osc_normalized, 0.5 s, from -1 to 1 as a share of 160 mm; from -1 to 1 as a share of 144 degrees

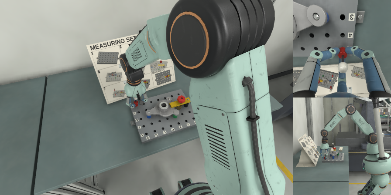R 459 108 50, 1 0 -100, 49 87 1, 17, tips 0 -15 146, 15 9 146, -14 8 147. Base. Head -18 52. Camera 45 187 624, 59 -19 -79, -31 -95 0

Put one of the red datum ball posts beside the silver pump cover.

[-0.001, 0.000, -0.060, 0.000, 0.000, 0.000, 0.97, 0.000, 0.000, 0.000, 0.000, 0.000, 0.000, 0.000, 0.000, 0.000, 0.000, 0.000, 0.000, 0.000, 0.000]
